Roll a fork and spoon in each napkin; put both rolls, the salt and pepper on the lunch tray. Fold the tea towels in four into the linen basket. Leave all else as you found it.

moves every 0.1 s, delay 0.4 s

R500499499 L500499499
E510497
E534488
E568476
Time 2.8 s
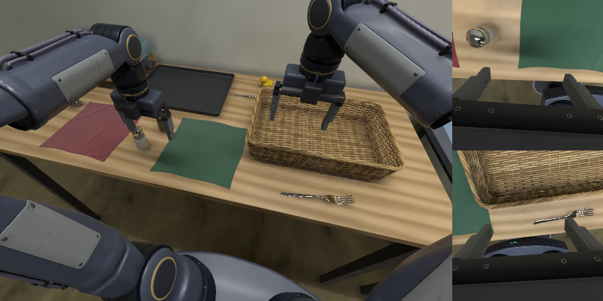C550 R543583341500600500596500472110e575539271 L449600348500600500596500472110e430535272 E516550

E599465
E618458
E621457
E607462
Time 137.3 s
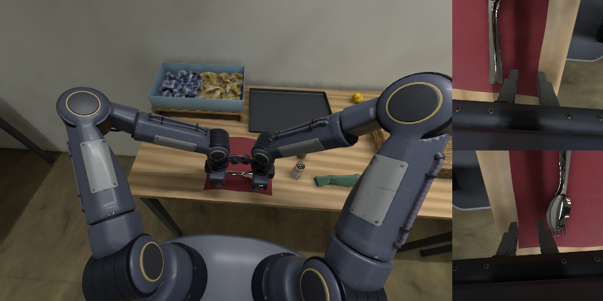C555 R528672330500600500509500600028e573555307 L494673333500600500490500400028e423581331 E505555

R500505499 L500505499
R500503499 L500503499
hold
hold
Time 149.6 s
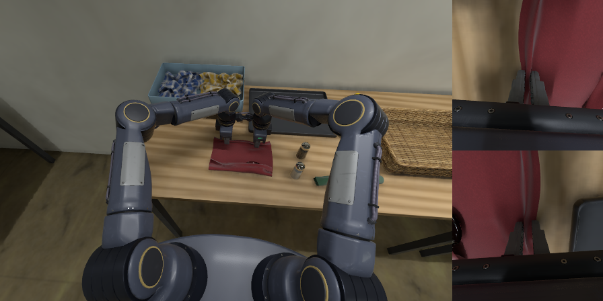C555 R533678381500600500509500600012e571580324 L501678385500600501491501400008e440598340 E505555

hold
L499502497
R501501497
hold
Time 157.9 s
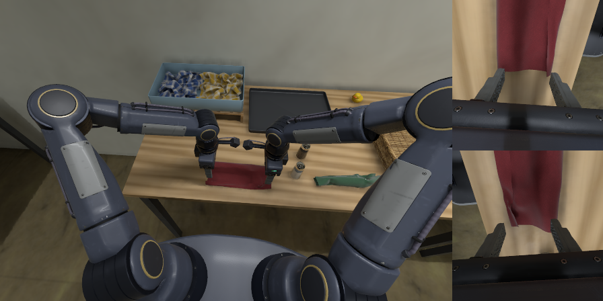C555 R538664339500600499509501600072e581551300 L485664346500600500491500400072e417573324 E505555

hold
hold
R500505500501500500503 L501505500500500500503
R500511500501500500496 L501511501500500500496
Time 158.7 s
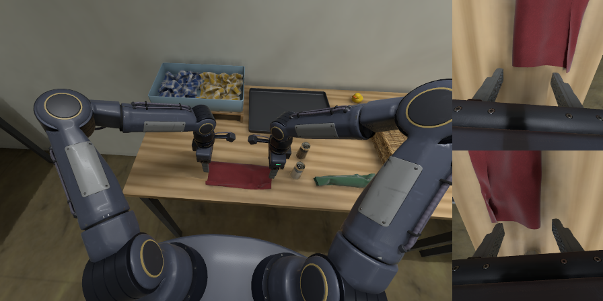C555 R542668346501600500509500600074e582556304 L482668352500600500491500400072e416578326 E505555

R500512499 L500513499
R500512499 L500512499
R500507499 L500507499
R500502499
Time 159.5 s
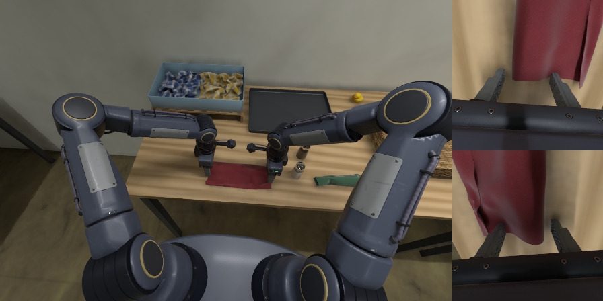C555 R542677346501600500508500600068e580561309 L483678353500600500491500400068e417583329 E505555

R500499499500500500496 L500499499500500500496
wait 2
L500500499500500500496
R500499499500500500496
L500499499500500500496
R500500499500500500496
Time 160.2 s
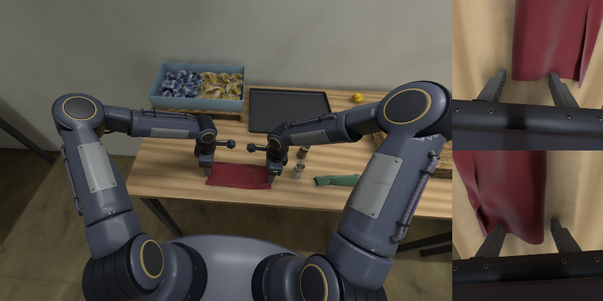C555 R542677346501600500508500600064e580561309 L483678353500600500491500400064e417583329 E505555

R500500499 L500499499500500500496
R500499499500500500496 Le498504501
R500499499 L500500499500500500496
R500499499500500500496
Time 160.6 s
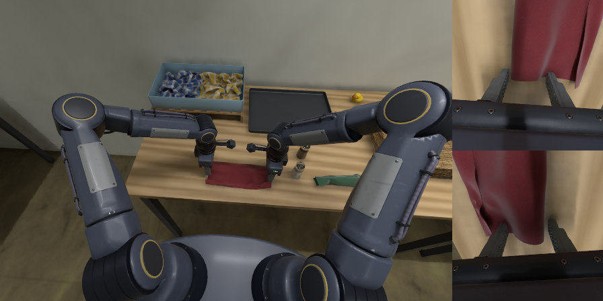C555 R542677346501600500508500600056e580561309 L483677353500600500491500400056e417583329 E505555

L500499500501500500496
R500500499500500500496
L500499499500500500496
R500499499500500500496
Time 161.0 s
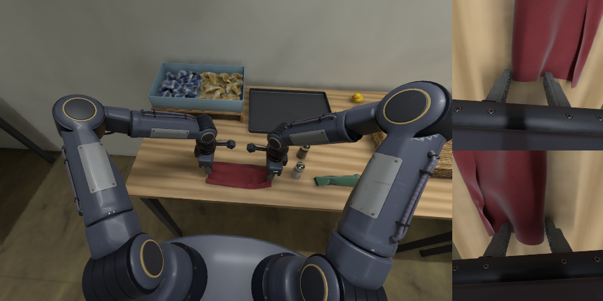C555 R542678346501600500508500600048e580561309 L483678353500600500491500400048e417584329 E505555

L500500499500500500496
R500499499500500500496
L500499499500500500497
R500500499500500500497
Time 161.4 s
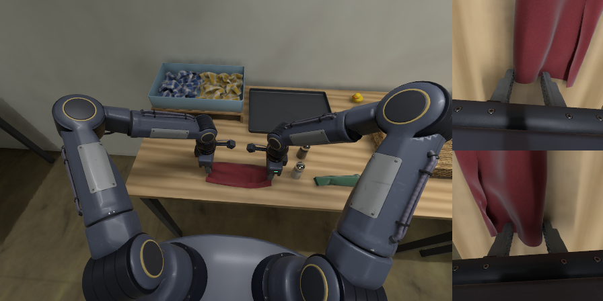C555 R542678346501600500508500600040e580561309 L483678353500600500491500400040e417584329 E505555

hold
hold
hold
R500499499501500500496 L500500499500500500496
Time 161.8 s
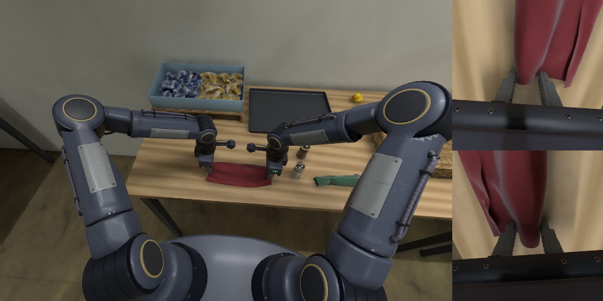C555 R542678346501600500508500600033e580561309 L483678353500600500491500400033e417584329 E505555

hold
R500499499500500500496 L500499499500500500496
hold
R500500500500500500496 L500499499501500500496
L500500499
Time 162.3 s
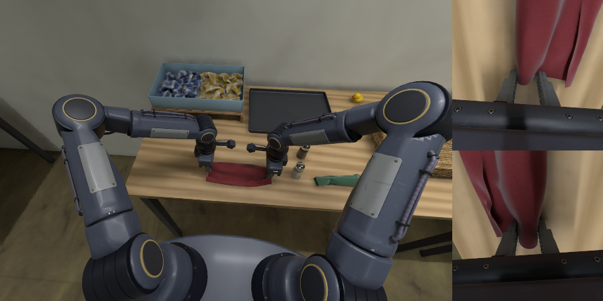C555 R542678346501600500508500600029e580561309 L483678353500600500491500400029e417584329 E505555

R500499499500500500496 L500500499500500500496
hold
R500500499500500500496 L500499499500500500496
R500500499
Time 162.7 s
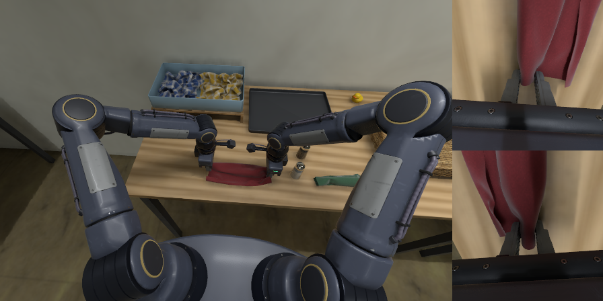C555 R542678346501600500508500600021e580561309 L483678353500600500491500400021e417584329 E505555

R500500499500500500496 L500499499500500500496
R500499499
R500499499500500500497 L500500500500500500497
hold
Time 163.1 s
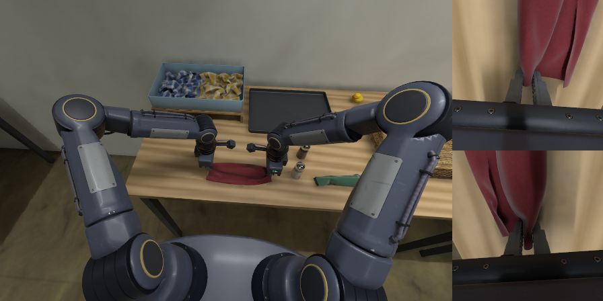C555 R542678346501600500508500600013e580561309 L483678353500600500491500400013e417584329 E505555

R500500499500501500497 L500500499500500500497
hold
hold
R501499499501499500505
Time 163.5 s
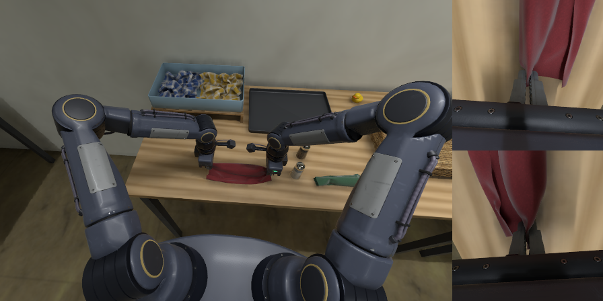C555 R542678346501600500508500600004e580561309 L483678353500600500491500400005e417584329 E505555

hold
R500500499500500500500 L500499499500500500505
hold
R500499499500500500505
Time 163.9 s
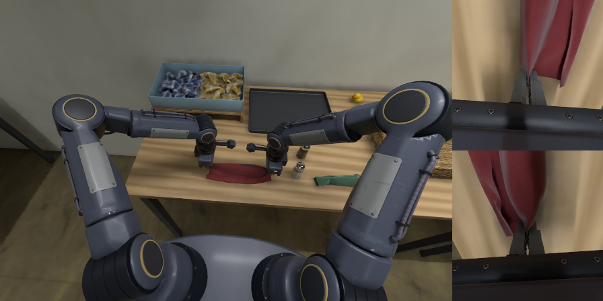C555 R542678346500600500509500600003e580561310 L483678353500600500491500400003e417584329 E505555

L500500499
hold
L500500499501500500505
hold
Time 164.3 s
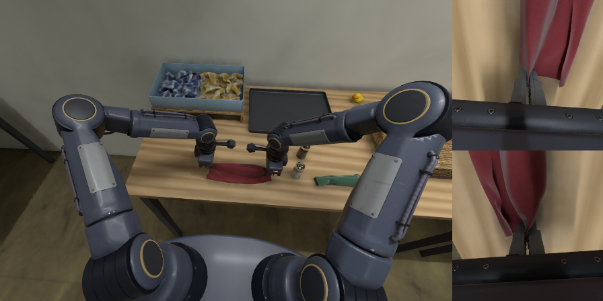C555 R542678346500600500509500600004e580561309 L483678353500600500491500400003e417584329 E505555

L500499499500500500500
hold
hold
R500494499 L500494499
R500489500 L499489499
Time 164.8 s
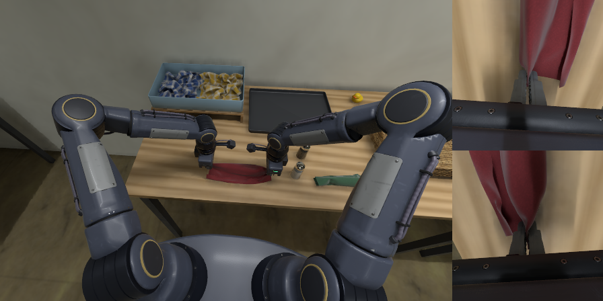C555 R542678346500600500508500600004e580561309 L483678353500600500491500400004e417584329 E505555

R500487499 L500486499
R500486499 L500487499
R500486499 L500486500
R500487499 L499488499
